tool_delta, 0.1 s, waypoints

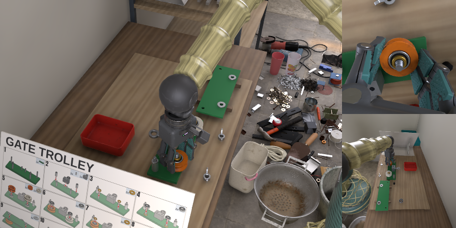R 23 813 634, 0 100 0, -75 0 -66, 54. Camera 875, 1 72 70, 100 -1 0

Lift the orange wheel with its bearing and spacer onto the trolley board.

R501500493500501602476
